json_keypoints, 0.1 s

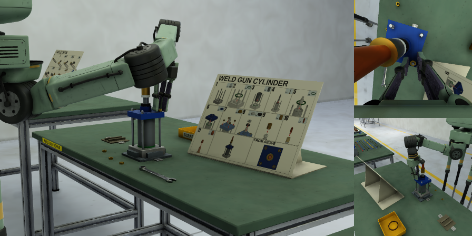R 696 40 173, -10 11 -99, 96 27 -7, 19. Base. Camera -193 -1353 408, 56 81 -17, 82 -57 0
{"arm": {"points": [708.2, 27.8, 291.6, 677.1, 35.3, 174.3, 714.4, 45.6, 171.5]}, "base": [0.0, 0.0, 0.000]}

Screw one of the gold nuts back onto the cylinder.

{"arm": {"points": [708.2, 27.8, 291.6, 681.4, 36.4, 174.0, 710.1, 44.4, 171.8]}, "base": [0.1, 0.1, 0.000]}
